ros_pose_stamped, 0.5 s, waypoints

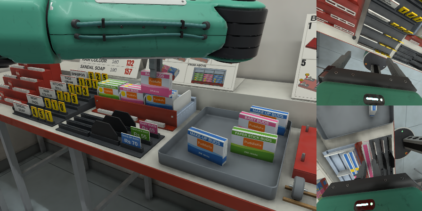R 518 -363 1032, -10 3 -99, -96 27 10, 18. L 557 248 1102, 0 0 -100, 0 -100 0, 110. Base. Camera -194 -627 1226, 87 32 -38, 33 -94 -5
right_pose: {position: {x: 0.5181, y: -0.3633, z: 1.0317}, orientation: {x: 0.602, y: -0.797, z: -0.042, w: 0.028}}
right_gripper: {position: 0.0178}
left_pose: {position: {x: 0.5574, y: 0.2484, z: 1.1018}, orientation: {x: -1.000, y: 0.000, z: 0.001, w: 0.001}}
left_gripper: {position: 0.1100}
base: {forward: 0.0000, left: 0.0000, turn_left: 0.000}

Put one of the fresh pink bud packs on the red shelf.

right_pose: {position: {x: 0.6851, y: -0.2430, z: 1.0241}, orientation: {x: 0.618, y: -0.780, z: -0.079, w: 0.058}}
right_gripper: {position: 0.0141}
left_pose: {position: {x: 0.5572, y: 0.2495, z: 1.1016}, orientation: {x: -1.000, y: 0.000, z: 0.001, w: 0.000}}
base: {forward: 0.0001, left: 0.0001, turn_left: 0.000}
